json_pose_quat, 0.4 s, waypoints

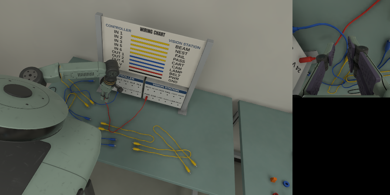R 656 -10 88, 4 17 -99, -98 19 -1, 24. Base. Camera -104 -335 1041, 66 8 -75, 25 -96 12
{"arm": {"position": [0.656, -0.010, 0.088], "rotation": [0.069, -0.636, 0.767, 0.052], "gripper": 0.024}, "base": [0.000, 0.000, 0.000]}

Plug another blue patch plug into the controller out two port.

{"arm": {"position": [0.620, 0.009, 0.083], "rotation": [0.043, -0.872, 0.482, 0.073]}}
